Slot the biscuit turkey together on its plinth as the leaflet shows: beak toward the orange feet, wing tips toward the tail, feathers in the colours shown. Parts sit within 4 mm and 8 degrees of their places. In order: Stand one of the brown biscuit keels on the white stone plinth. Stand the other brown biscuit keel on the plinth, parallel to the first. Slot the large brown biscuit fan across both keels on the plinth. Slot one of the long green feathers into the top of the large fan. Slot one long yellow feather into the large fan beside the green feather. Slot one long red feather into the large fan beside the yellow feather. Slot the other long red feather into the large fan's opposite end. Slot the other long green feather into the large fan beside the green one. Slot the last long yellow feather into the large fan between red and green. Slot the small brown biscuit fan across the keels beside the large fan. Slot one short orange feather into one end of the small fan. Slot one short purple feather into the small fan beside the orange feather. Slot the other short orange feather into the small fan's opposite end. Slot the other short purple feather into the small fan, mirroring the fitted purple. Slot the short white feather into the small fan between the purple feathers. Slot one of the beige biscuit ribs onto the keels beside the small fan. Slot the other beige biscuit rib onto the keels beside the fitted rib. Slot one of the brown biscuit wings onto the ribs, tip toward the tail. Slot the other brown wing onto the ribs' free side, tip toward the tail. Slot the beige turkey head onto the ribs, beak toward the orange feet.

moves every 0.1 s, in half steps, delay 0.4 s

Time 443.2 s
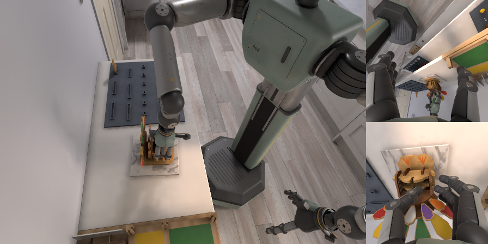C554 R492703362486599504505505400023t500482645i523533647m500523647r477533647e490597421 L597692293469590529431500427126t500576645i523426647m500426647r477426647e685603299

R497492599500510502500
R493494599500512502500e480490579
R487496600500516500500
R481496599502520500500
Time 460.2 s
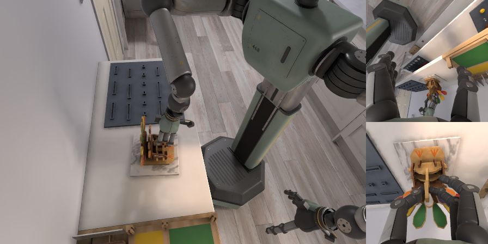C554 R492697370474596501505503400001t500491644i523533647m500510643r477533647e488587427 L597692293469590529431500427126t500576645i523426647m500426647r477426647e685603299

R500508504
R500510504
R500512504
R500512504
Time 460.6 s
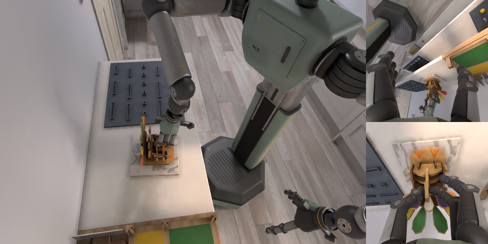C554 R492699370474597502505503400001t500491644i523533647m500510643r477533647e488589426 L597692293469590529431500427126t500576645i523426647m500426647r477426647e685603299

R500510504
R500506502
R500504502
R500504504
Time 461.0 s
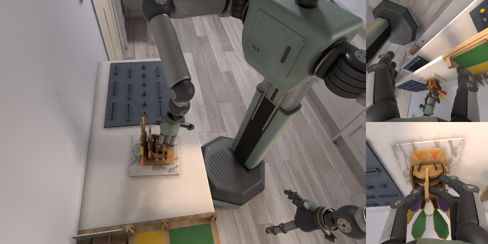C554 R492702371474596502505503400001t500491644i523533647m500510643r477533647e488591426 L597692293469590529431500427126t500576645i523426647m500426647r477426647e685603299

hold
R500500504
hold
hold
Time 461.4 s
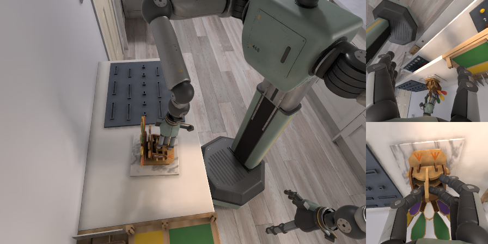C554 R492703371474596501505503400001t500491644i523533647m500510643r477533647e488592426 L597692293469590529431500427126t500576645i523426647m500426647r477426647e685603299

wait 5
Rt500495499m500503499
hold
Rm500503499
Rt500495499m500503499
Rt500492501m500506502
Rt500491501m500507502
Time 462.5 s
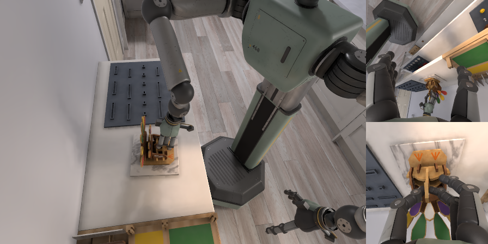C554 R492704371474596501505503400003t500490644i523533647m500510643r477533647e488592426 L597692293469590529431500427126t500576645i523426647m500426647r477426647e684603299

Rt500490501m500507502
Rt500491501m500507502
hold
Rm500504502
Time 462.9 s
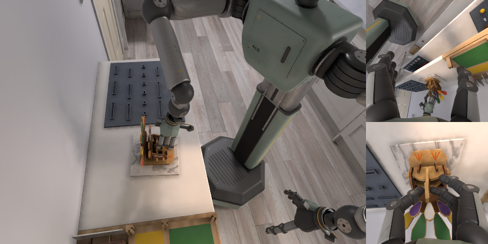C554 R492704371474596501505503400013t500484643i523533647m500514642r477533647e488592426 L597692293469590529431500427126t500576645i523426647m500426647r477426647e684603299

hold
Rm500502501
Rt500498500i500528502m500504501r500528502
R504488502t500494500i500563487m500507501r500564487
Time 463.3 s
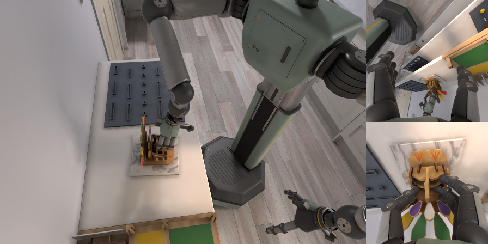C554 R492704371474596501505503400031t500474645i523533647m500523645r477533647e488592426 L597692293469590529431500427126t500576645i523426647m500426647r477426647e685603299

R506476501t500491500i500555488m500509500r500555488
R510464503t500489500i500539482m500511500r500539482
R515456504t500488500m500511500e504470500
R525450511t500488500m500512500r500509493
R536448516t500488500i500504496m500512500
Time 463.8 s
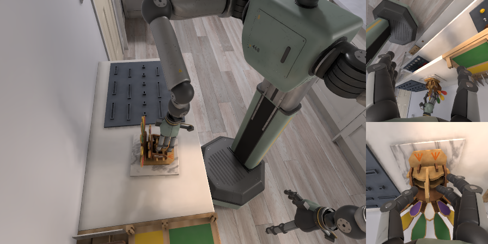C554 R492703371474596501505503400039t500471645i523562649m500528647r477562649e488592426 L597692293469590529431500427126t500576645i523426647m500426647r477426647e685603299

R545450523t500488500m500512500e514448496
R551454529t500487500m500511500e519440492
R558464536500500502500t500487500m500511500e521450490
R561476540500500504500t500488500m500511500e526454483
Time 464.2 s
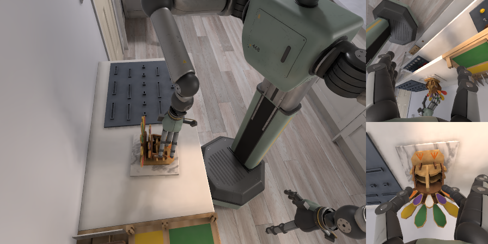C554 R496694371474596501505503400065t500458645i523598633m500541647r477601631e488586427 L597692293469590529431500427126t500576645i523426647m500426647r477426647e684603299

R563484543500500504500t500489500m500511500
R563490543501500506500t500489500i500504496m500511500e525480473
R563494543499500506500t500488500m500511500e532480462
R561492540499500506500t500493501m500508500e546466457
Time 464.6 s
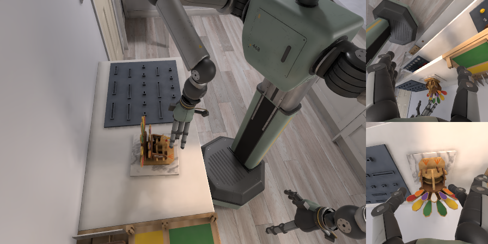C554 R507685377473596501506502400093t500444645i523598634m500555647r477601630e491575426 L597692293469590529431500428126t500576645i523426647m500426647r477426647e684603299

R554494536500500504500
R546496535500500504500t500497499m500501500e535488468
R535496526t500497499i500504497
R524496519500500502500
